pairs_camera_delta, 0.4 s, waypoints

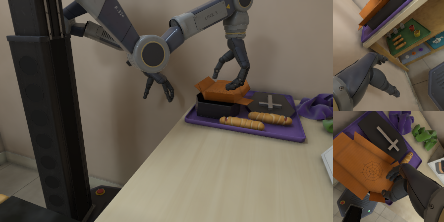R 182 -100 761, -53 72 44, 81 59 1, 37, tips 15 21 124, 21 73 125, 4 73 125, -12 74 122, -28 76 109. L -40 -58 1043, -2 93 38, -96 -12 24, 96, tips 15 12 123, 21 -106 124, 4 -106 125, -13 -107 122, -28 -104 102. Base. Camera 1102, 2 -93 -38

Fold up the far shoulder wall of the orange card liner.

R: position x=+74 y=+15 z=-25 rotation rx=-1.5 ry=+16.5 rz=+6.5 grip=+1 thumb thumb_x=+0 thumb_y=+0 thumb_z=+0 index index_x=+0 index_y=+0 index_z=+0 middle middle_x=+0 middle_y=+0 middle_z=+0 ring ring_x=+0 ring_y=+0 ring_z=+0 little little_x=+0 little_y=+0 little_z=+0 | L: position x=+0 y=+0 z=+0 rotation rx=+0.0 ry=+0.0 rz=-0.1 | base forward=+0 left=+0 turn_left=+0.0
